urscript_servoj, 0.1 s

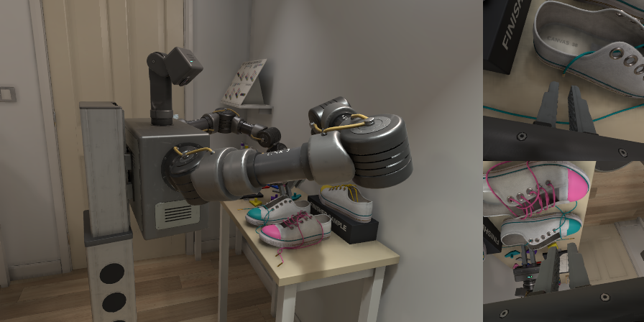R joints 120 57 -96 130 -54 31 89, 405 -186 214, -1 59 -81, -100 -2 0, 12. L joints 98 24 -107 90 -44 24 67, 560 49 49, -8 -57 -82, -99 14 0, 15. Torso joints 609. Base. Camera -154 -898 507, 45 86 -25, 89 -46 4
servoj([2.0863, 0.9917, -1.6739, 2.2656, -0.9487, 0.5457, 1.5612]) # right
rq_move(226) # right
servoj([1.7157, 0.4265, -1.8739, 1.5745, -0.7695, 0.4271, 1.1648]) # left
rq_move(221) # left
set_torso([0.609])
set_base([0.000, 0.000, 0.0000])

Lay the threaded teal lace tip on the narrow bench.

servoj([2.0865, 0.9909, -1.6736, 2.2666, -0.9483, 0.5449, 1.5631]) # right
servoj([1.6777, 0.3934, -1.8747, 1.5513, -0.7536, 0.3948, 1.1639]) # left
set_base([0.000, 0.000, 0.0002])
